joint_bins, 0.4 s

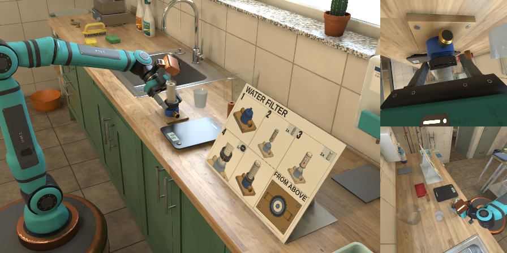R joints -4 -8 117 -59 69 98, 609 -141 62, 24 -78 -57, 95 30 -1, 76. Base. Camera -83 -1381 771, 46 73 -50, 85 -53 0

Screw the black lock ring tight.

138 112 141 129 74 87 176 128 128 128
